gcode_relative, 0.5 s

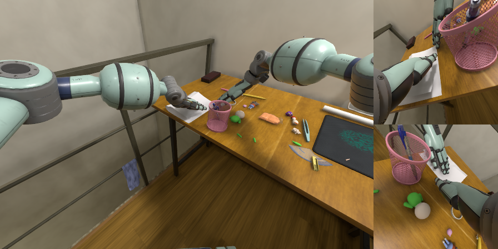R 681 -252 759, -10 -21 -97, 43 87 -24, 26, tips 55 104 74, 27 143 97, 5 148 108, -17 145 98. L 652 -43 727, 2 -2 -100, -85 52 -3, 30, tips 56 -104 75, 27 -144 96, 4 -154 102, -18 -145 97. Camera 130 -3 1123, 78 -3 -62, -4 -100 0

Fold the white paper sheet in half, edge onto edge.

T1 G91 G1 X9.6 Y2.5 Z1.4 A0.0 B0.0 C0.0 S24.5
T1 M100 (middle) -0.4 1.2 -0.5
T2 G91 G1 X0.0 Y0.0 Z0.0 A0.0 B0.0 C0.0 S15.3
T2 M100 (middle) 0.1 1.3 0.0
